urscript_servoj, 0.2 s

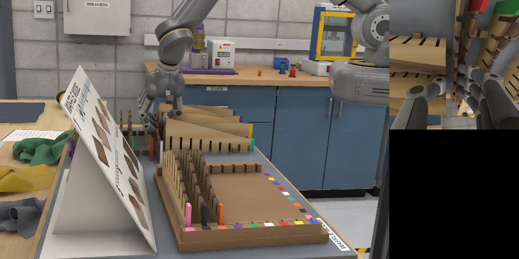R joints -7 45 15 101 -67 46 27, 650 94 87, 24 -30 -92, 91 40 10, 11, tips 0 -18 176, 30 16 178, 0 16 178, -30 16 178. Torso joints 863. Base. Camera 275 1353 428, 19 -94 -27, -98 -21 5
servoj([-0.1223, 0.7799, 0.2611, 1.7696, -1.1610, 0.8091, 0.4646])
rq_move(237)
set_thumb([0.000, -0.018, 0.176])
set_index([0.030, 0.016, 0.178])
set_middle([0.000, 0.016, 0.178])
set_ring([-0.030, 0.016, 0.178])
set_torso([0.863])
set_base([0.000, 0.000, 0.0000])

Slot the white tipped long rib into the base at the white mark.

rq_move(250)
set_thumb([0.000, -0.013, 0.176])
set_index([0.030, 0.011, 0.178])
set_middle([0.000, 0.012, 0.178])
set_ring([-0.030, 0.012, 0.178])
set_base([0.000, 0.000, 0.0001])
